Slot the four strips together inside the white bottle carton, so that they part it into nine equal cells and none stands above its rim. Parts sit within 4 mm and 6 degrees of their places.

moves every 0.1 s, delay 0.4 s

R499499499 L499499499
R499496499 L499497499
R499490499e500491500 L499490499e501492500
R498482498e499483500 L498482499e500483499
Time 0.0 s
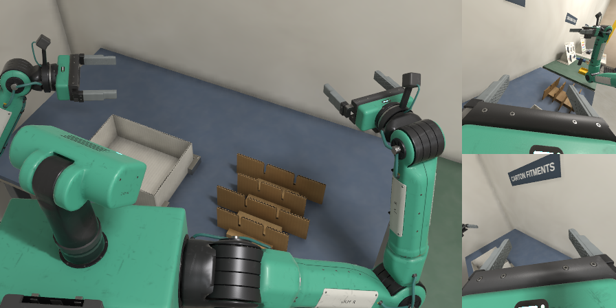C549 R560683460462513592593503538110e586764384 L429708491598512516516501401110e327771447

R498475498e500477500 L498476498e500477500
R498472498e503473500 L498473498e501475503
R499475499e502476500 L499475499e501477503
R499478499e500479500 L499478500e501479501
R499479499e500480500 L499479499e501480500
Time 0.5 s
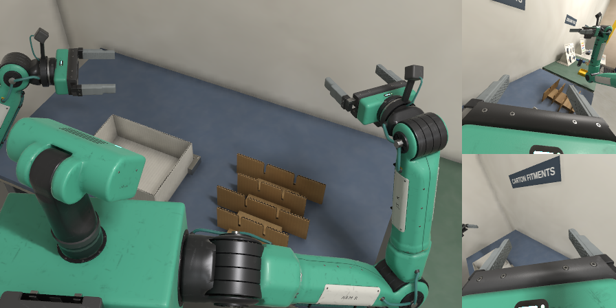C549 R560678460462513592593504538110e586760383 L429702491598512516516501401110e327767448

R499480499e499481500 L499480499e501481499
R498486499e496488500 L499487498e500486496
hold
hold
R499499499
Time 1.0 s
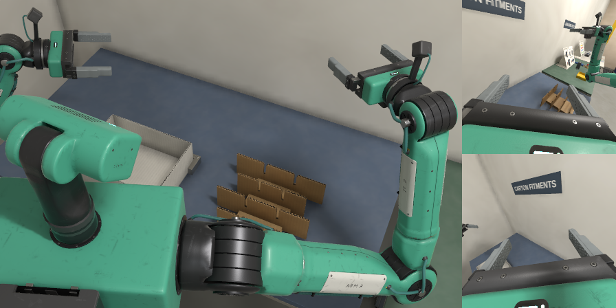C549 R560665460462513592593504538110e587747383 L429689491598512516516501401110e327755448

hold
hold
B498500497
B489500487
B476501471
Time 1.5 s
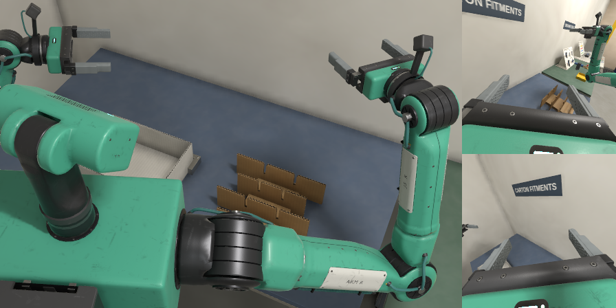C549 R560664461462513592593504538110e586744383 L429688491598512516516501401110e327751447

B464502455
B454502443
B448502436
B447503433
B451503438
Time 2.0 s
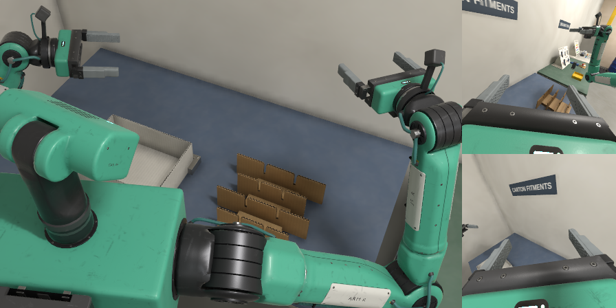C549 R566664447468514594595504532110e586744372 L437688486599512510510500400110e331751447

B458502447
B468502460
B483501477
hold
hold
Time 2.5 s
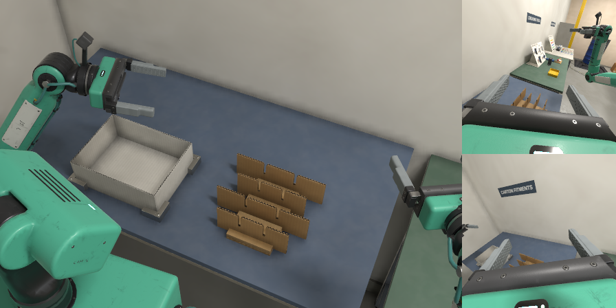C549 R579663385490513599600503509110e582744311 L462687453598512487486501401110e350751442

hold
hold
hold
hold
hold
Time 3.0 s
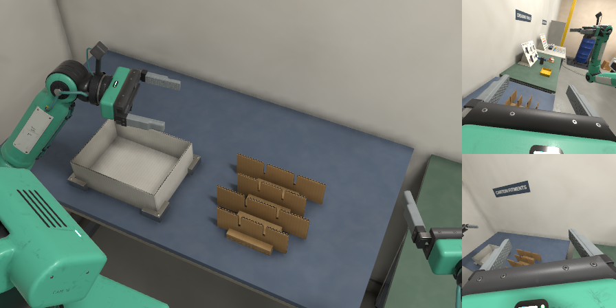C549 R580664372496513599600504503110e577744290 L468688447597512481481500402110e356751440

hold
hold
hold
L504507498501501503460
L511516499502501506460
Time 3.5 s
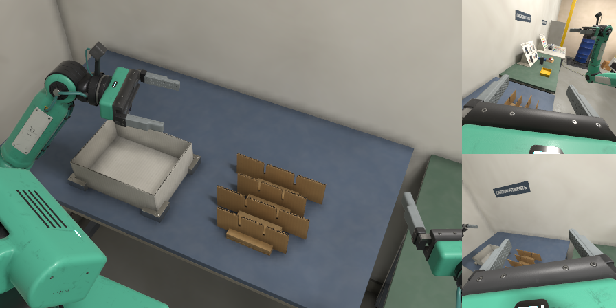C549 R580663371496513599600504503110e577744290 L467688446597512481481501402110e356751440

L519525499503502509460
L524533498504503511460
L529539498505504513474
L530541497505504515500
L530542497505504516500
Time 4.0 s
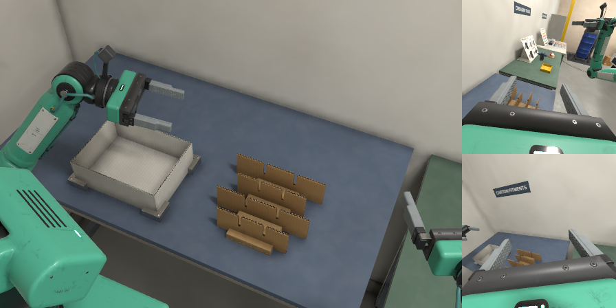C549 R580663371496513599600503503110e577744290 L471693446596518480479501402073e357750440

L530543498505504516500
L530542498505504515500
L530542498506504515500
L530542499506503515500e535493502
L530542499505503515500
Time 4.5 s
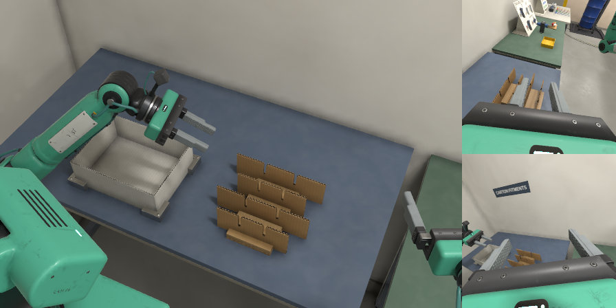C549 R580663371496513599600504503110e577744290 L488715444586545475471503404040e367747444

L529541498505504516500
L528540499506504515500
L526535499505503513500
L522530499504502512500
L515522499503502509500
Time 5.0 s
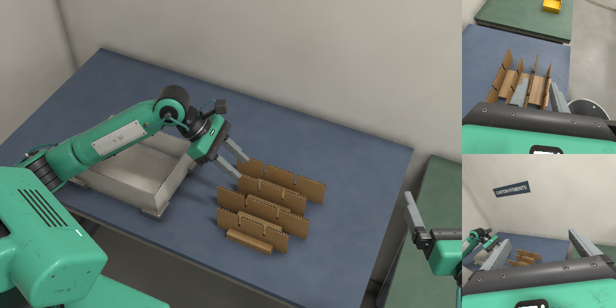C549 R580663371496513599600504503110e577744290 L505739444567570474463502407040e385743446

L509514499503502505500
L504507499502501502500
hold
hold
hold
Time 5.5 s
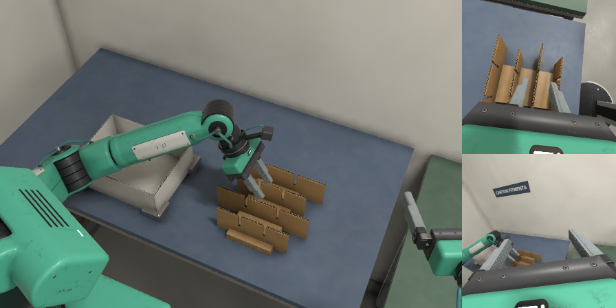C549 R580664371496513599600504503110e577744290 L518756443549584476457500410040e402738444

hold
hold
L498498499
L497498499
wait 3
L500506499
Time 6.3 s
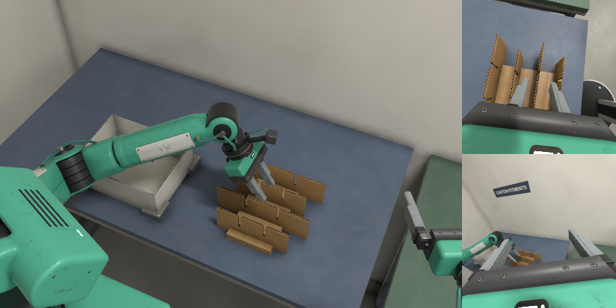C549 R580663371496513599600504503110e577744290 L519757443548585477456500410040e404737444

L500514499
L500521498500499500500
L500525498
L500527499
L499526500e501515492
L499520500
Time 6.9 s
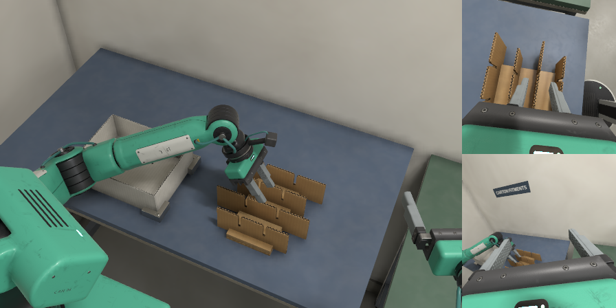C549 R580663371496513599600504503110e577744290 L519760443548585477456500410040e404739444

L499515499
L499510499
L499506499
L499503500
hold
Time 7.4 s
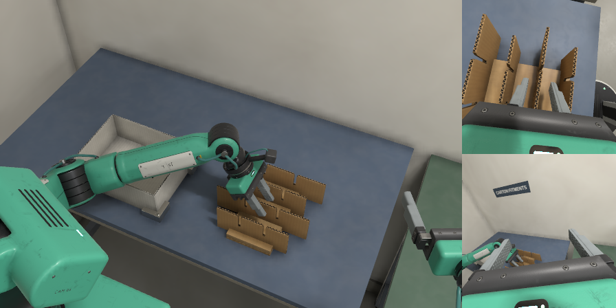C549 R580663371496513599600504503110e577744290 L519774443548585478457500410040e403746440

hold
L498499499500500500460
hold
hold
hold
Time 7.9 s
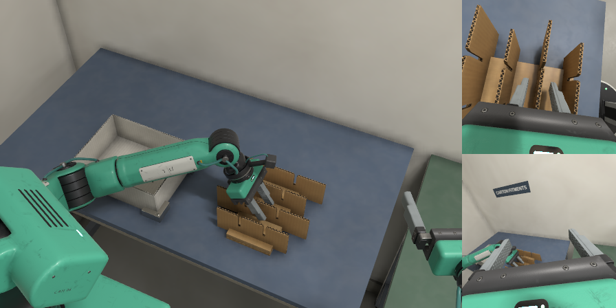C549 R580663371496513599600504503110e577744290 L519777443548585478457500410040e403747440

hold
hold
hold
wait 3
L499489499
L499479499
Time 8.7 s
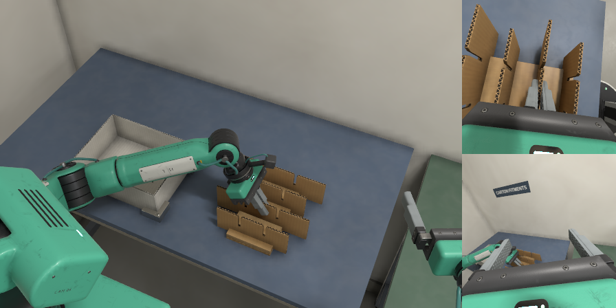C549 R580663371496513599600504503110e577744290 L519777443548585478457500410005e403747440

L499468499
L498459500
L497452500
L493451502
L482456509
L470466517
